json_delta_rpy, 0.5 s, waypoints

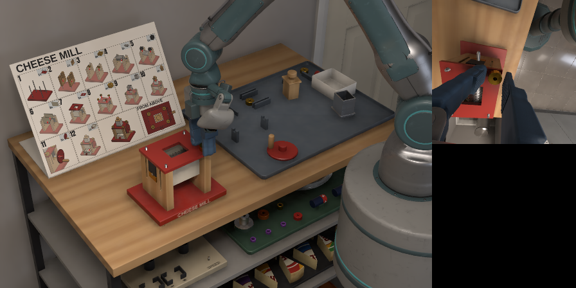R 377 321 155, -10 1 -99, -99 4 10, 35. Base. Camera -759 1073 1165, 67 -46 -59, -56 -83 1

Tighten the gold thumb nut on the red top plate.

{"arm": {"position": {"x": 4.1, "y": -12.4, "z": 0.6}, "rotation": {"roll": -0.2, "pitch": 0.2, "yaw": 44.3}}, "base": {"forward": 0.0, "left": -0.2, "turn_left": 0.0}}
